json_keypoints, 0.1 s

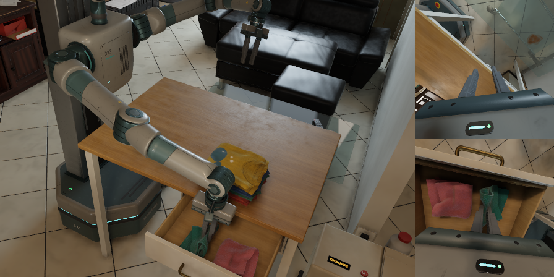R 795 -425 712, -7 0 -100, -100 -4 7, 10. L 564 426 922, 0 -34 -94, 64 72 -26, 39. Base. Camera 1074 -1150 1728, -31 72 -62, 89 45 7
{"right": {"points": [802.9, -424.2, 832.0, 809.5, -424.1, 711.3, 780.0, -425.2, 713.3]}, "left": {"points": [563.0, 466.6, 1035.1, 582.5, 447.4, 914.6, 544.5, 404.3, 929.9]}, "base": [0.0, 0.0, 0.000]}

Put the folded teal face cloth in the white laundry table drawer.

{"right": {"points": [804.2, -425.6, 830.5, 810.4, -425.4, 710.0, 785.0, -426.3, 711.3]}, "left": {"points": [562.9, 466.6, 1035.2, 582.5, 447.3, 914.6, 544.4, 404.3, 930.0]}}
